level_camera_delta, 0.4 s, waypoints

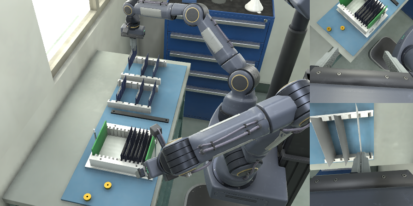R -102 917 1394, 0 100 0, -98 0 22, 0. L 11 786 569, -23 85 48, 90 0 43, 110. Base. Camera 1058, 0 68 73, 100 0 0

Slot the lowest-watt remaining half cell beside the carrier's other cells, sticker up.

R498464416499500500500 L500500500 B500500500
